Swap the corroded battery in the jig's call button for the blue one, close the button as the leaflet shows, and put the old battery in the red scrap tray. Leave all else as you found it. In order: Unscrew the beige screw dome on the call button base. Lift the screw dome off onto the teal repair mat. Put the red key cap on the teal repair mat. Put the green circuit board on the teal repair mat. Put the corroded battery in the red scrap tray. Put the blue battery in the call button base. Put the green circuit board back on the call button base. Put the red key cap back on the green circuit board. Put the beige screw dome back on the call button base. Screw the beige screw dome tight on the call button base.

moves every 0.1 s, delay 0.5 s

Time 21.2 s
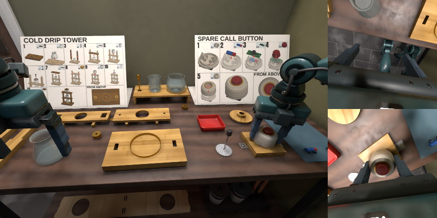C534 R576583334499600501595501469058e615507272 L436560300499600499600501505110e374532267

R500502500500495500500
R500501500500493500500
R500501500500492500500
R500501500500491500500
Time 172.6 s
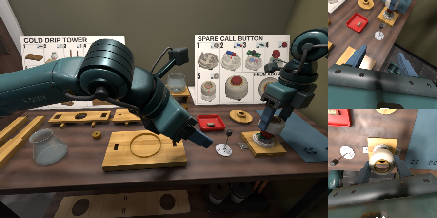C534 R576571334499600500594501534057e619514271 L517556313565571528539501408078e409537301

R500504500
R499507500
R499509499
R500510499
R500510500
R500510500
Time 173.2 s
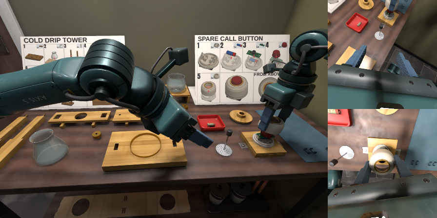C534 R576572334499600500594500535057e619514272 L517556313565571528539501408078e409537301

R499510499
R499508499
R500505500
R500503500
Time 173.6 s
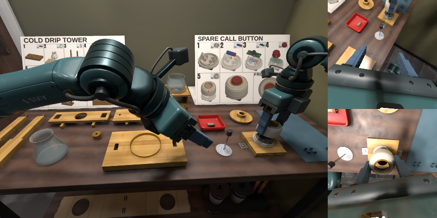C534 R576575334499600500594500535057e619515272 L517556313565571528539501408078e409537301

R500501500
hold
hold
hold
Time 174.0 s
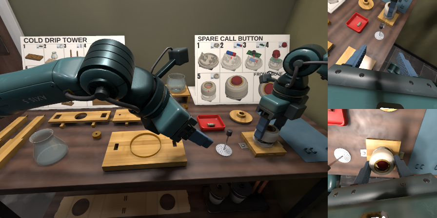C534 R576579334499600500594500535057e619516272 L517556313565571528539501408078e409537301

R501501501
hold
R500502501
R500502500
R500502500
R500502500
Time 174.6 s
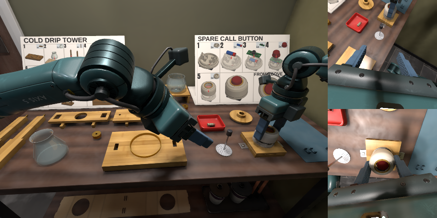C534 R576580334499600500594500535057e619516272 L517556313565571528539501408078e409537301

R500503500
hold
R500502500
hold
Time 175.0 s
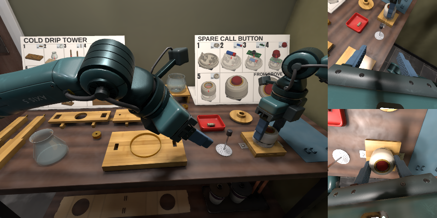C534 R576580334499600500594500535057e619516273 L517556313565571528539501408078e409537301

hold
hold
R500501502
hold
